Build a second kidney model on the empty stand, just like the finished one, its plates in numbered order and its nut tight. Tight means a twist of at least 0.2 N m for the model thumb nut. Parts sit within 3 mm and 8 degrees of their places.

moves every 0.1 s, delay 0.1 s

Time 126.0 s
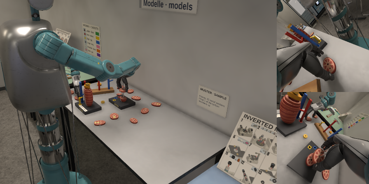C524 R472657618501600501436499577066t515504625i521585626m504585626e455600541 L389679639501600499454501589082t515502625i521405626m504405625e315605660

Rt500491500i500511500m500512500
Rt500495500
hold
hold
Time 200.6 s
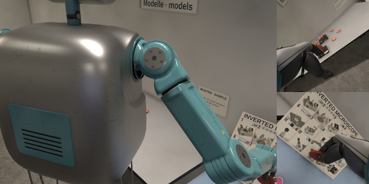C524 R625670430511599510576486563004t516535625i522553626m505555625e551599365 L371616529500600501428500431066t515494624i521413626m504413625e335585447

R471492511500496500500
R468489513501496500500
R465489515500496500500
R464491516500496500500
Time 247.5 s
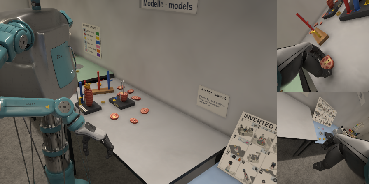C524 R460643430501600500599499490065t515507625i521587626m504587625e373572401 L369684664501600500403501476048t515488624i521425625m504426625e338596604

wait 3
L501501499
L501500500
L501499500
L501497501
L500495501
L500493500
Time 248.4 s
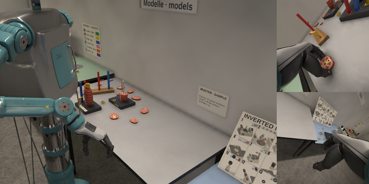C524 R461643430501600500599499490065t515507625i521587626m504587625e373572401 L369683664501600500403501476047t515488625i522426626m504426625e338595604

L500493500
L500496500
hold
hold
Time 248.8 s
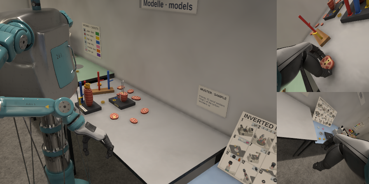C524 R461643430501600500599499490065t515507625i521587626m504587625e373572401 L369681664501600500403501476047t515488625i522426626m504426625e337595603

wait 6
L500492500
L500484500
L499475500
L500468500e483479496
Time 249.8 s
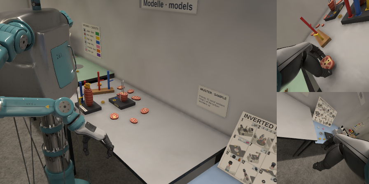C524 R461643430501600500599499490065t515507625i521587626m504587625e373572401 L369676664501600500403501476047t515488625i522426626m504426625e334591602

L503462499500502500500e479471500
L508459497500505500500e481469501
L514458494500508499500e485473502
L518460491500511499500e490481501
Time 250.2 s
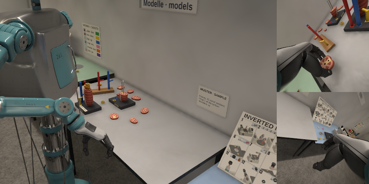C524 R460642430501600500599499490065t515507625i521587626m504587625e373572401 L371660664501600501402501481047t515488625i522426626m504426625e326579602

L522462490500514500500e495490501
L524463490500516500500e499497503
L525465490499517500500e503503505
L527468490499517500500e506509508
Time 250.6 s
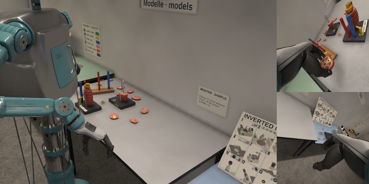C524 R461643430501600500599499490065t515507625i521587626m504587625e373572401 L381644659501600501400501501047t515488625i522426626m504426625e325577603

L528474490500517500500e509514510
L528479488500517500500e512518512
L528485488500518500500e516522513
L529490489500518500500e519523516
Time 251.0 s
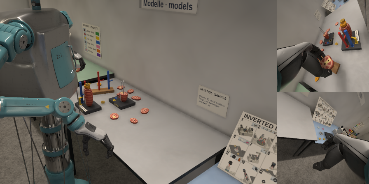C524 R461643430501600500599499490065t515507625i521587626m504587625e373572401 L392633654501600501404500527047t515488625i522426626m504426625e330584607

L529494489500517500500e517516519
L528496488499517500500e514508522
L528497488499518500500
L528498489500518500500e512497529
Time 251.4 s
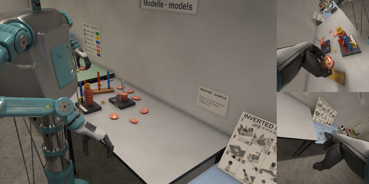C524 R461642430501600500599499490065t515507625i521587626m504587625e373572401 L403631650501600501412500548047t515488625i522426626m504426625e335588614

L528499490500517500500e513496530
L528499489500517500500
L528498488500518500500
L528498488500518500500
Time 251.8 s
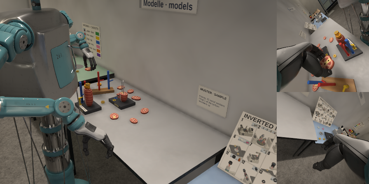C524 R460643430501600500599499490065t515507625i521587626m504587625e373572401 L416630645500600501430500571047t515488625i522426626m504426625e344588629

L528498489500517500500
L528498489500517499500
L527498489500517499500t502485498i498508498
L528498490500518500500
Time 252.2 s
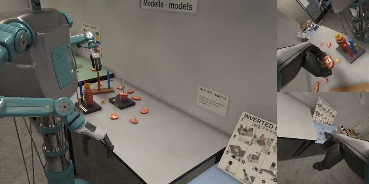C524 R460643430501600500599499490065t515507625i521587626m504587625e373572401 L428629640501600501451500587047t515488625i522426626m504426625e355588640

L528497489500518500500
L528497489499517500500
L525498488499517500500
L523499489500517499500
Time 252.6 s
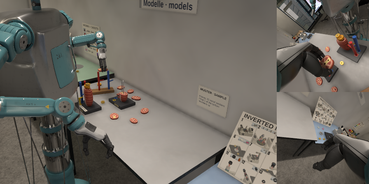C524 R461643430501600500599499490065t515507625i521587626m504587625e373572401 L440628635500600500475500597047t517487624i520425625m503426625e370587649

L520499489500517499500
L518499490500518500500t499486498i500509499m501505499
L517500491500518500500
L517500491500517499500
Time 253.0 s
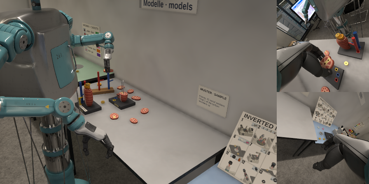C524 R460643430501600500599499490065t515507625i521587626m504587625e373572401 L448628630500600500501500600047t516487624i520425625m504426625e384583655

L516500491500517499500
L515499491500517500500
L515499491500517500500
L515499491500518499500
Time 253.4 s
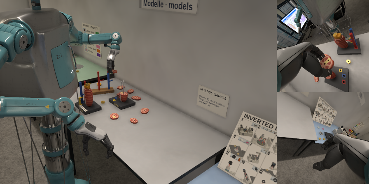C524 R460643430501600500599499490065t515507625i521587626m504587625e373572401 L455628627501600500526500596047t516487624i520425625m504426625e397580657

L515500491500518499500
L515500491500517500500e530499495
L514500491500517500500e529498494
L514499492500517499500e528498493
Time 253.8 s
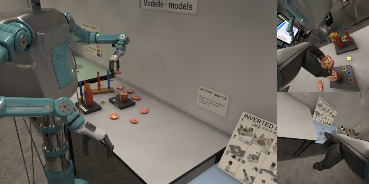C524 R460642430501600500599499490065t515507625i521587626m504587625e373572401 L461628623501600500550500586047t516487624i520425625m504426625e410579655

L515499492499517499500e527499491
L515499492500517500500e528500490
L514500492500516500500e526500490
L513500492500515500500e523499490
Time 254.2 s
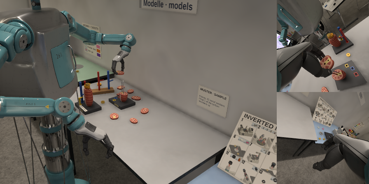C524 R460643430501600500599499490065t515507625i521587626m504587625e373572401 L468628619501600499571500571047t516487624i520425625m504426625e421579651

L510499494500513499500e518498491
L507500496500509499500e513498493
L505500497500506500500e509497497
L503500498e507497499
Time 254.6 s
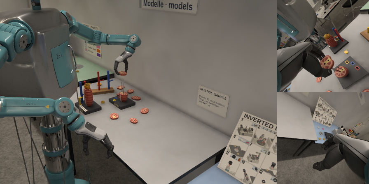C524 R460642430501600500599499490065t515507625i521587626m504587625e373572401 L472628617501600499581500558047t516487624i520425625m504426625e427578648

L502500499500501500500e503498500
hold
hold
hold
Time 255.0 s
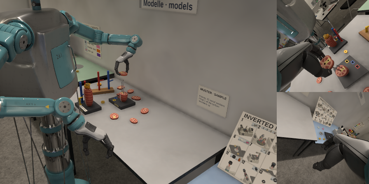C524 R460642430501600500599499490065t515507625i521587626m504587625e373572401 L472628617501600499583500556047t516487624i520425625m504426625e428577648

L500503500
L500507500499501500500t499486498e501498500
L501512500e502496501
L502514501499501500500e503496501
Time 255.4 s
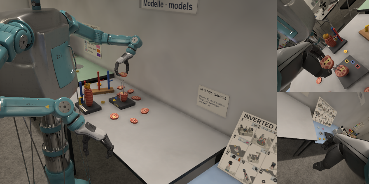C524 R460643430501600500599499490065t515507625i521587626m504587625e373572401 L472630617501600498583500556047t515487624i520425625m504426626e429577648

L501514501e502498500
L500513500e501499499
L500510499500500499500
L500506499
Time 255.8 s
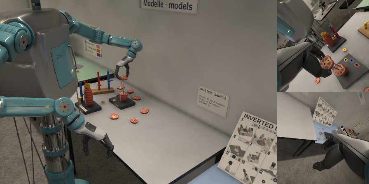C524 R460642430501600500599499490065t515507625i521587626m504587625e373572401 L473636617501600497583500555047t514487624i520425625m504426626e429576648

L500503500
hold
hold
L500500500
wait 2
L500501501500499501500
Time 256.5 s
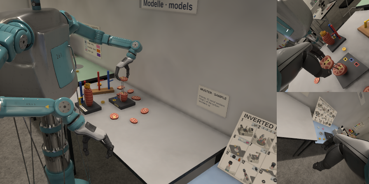C524 R461643430501600500599499490065t515507625i521587626m504587625e373572401 L473637617502600497583500555047t514487624i520425625m504426626e429577648

L500501501499498501500
L499501500t502486499i500508499m501506498
L499502500
L500502500
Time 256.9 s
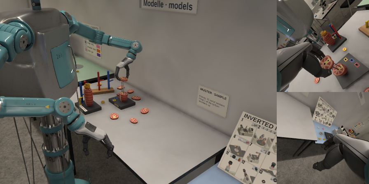C524 R460643430501600500599499490065t515507625i521587626m504587625e373572401 L472637617501600496582501557047t515488624i521425626m504426625e429577648

hold
L500501500
L500502500
L500502500
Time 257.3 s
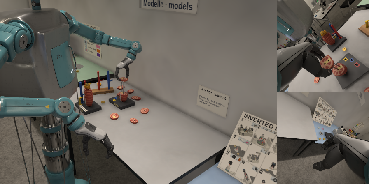C524 R460643430501600500599499490065t515507625i521587626m504587625e373572401 L473638617501600496582501557047t516488624i521425626m505426625e429577648

L500502500
hold
hold
hold
L500502500501500500500
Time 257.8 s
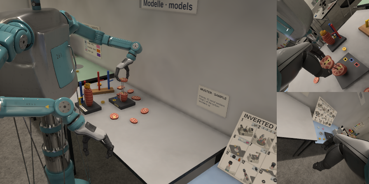C524 R460643430501600500599499490065t515507625i521587626m504587625e373572401 L473639617501600496582501557047t516488624i521425626m505426625e429577648

L501505500502501500500
L501506500
L500505500
L499505500
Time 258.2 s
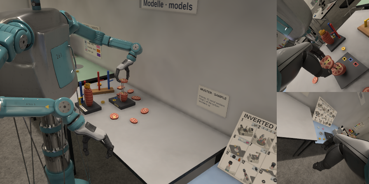C524 R460643430501600500599499490065t515507625i521587626m504587625e373572401 L473641617501600498583500556047t516487624i521425626m505426625e430578647

hold
L500503500
L500504500
L500504500
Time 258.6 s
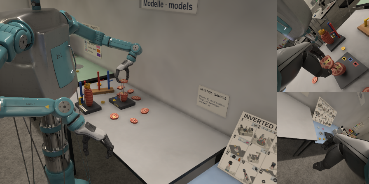C524 R460643430501600500599499490065t515507625i521587626m504587625e373572401 L473641617501600498583500556047t516488624i521425626m505426625e430579647

L500505500
hold
L500505500
hold
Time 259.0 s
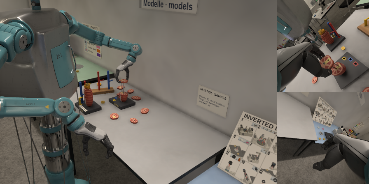C524 R460643430501600500599499490065t515507625i521587626m504587625e373572401 L473642617501600498583500556047t516488624i521425626m505426625e430579646

hold
hold
L501502500501500501500
L501501500501500502500
L501500500502501503500
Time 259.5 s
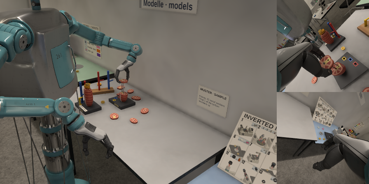C524 R460643430501600500599499490065t515507625i521587626m504587625e373572401 L473642617500600499583501556047t516488624i521425626m505426625e430579646

L500500500
L500499500501500501500
L500499500501500501500
hold
